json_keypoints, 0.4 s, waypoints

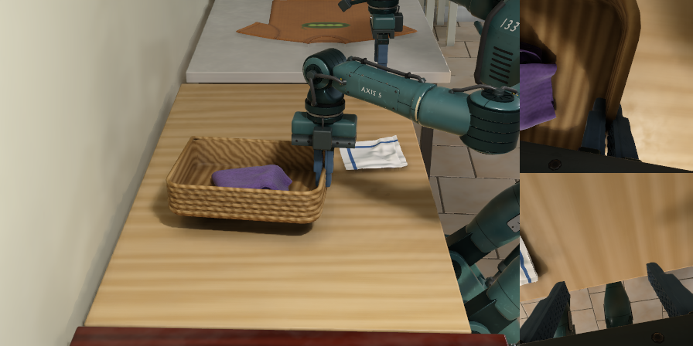R 348 -164 139, -1 0 -100, 0 -100 0, 86. L 482 314 80, 0 0 -100, -99 11 0, 5. Base. Camera 507 1676 758, 6 -90 -44, -100 -6 -2
{"right": {"points": [349.2, -163.6, 259.2, 348.5, -110.4, 139.2, 348.4, -216.9, 139.2]}, "left": {"points": [481.5, 313.8, 200.3, 469.6, 315.1, 80.3, 494.2, 312.4, 80.4]}, "base": [0.0, 0.0, 0.000]}

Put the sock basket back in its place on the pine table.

{"right": {"points": [349.3, -163.6, 259.0, 348.6, -110.4, 139.0, 348.5, -216.8, 139.0]}, "left": {"points": [480.5, 155.2, 200.4, 471.8, 156.1, 80.3, 491.6, 153.7, 80.5]}, "base": [0.0, 0.2, 0.000]}
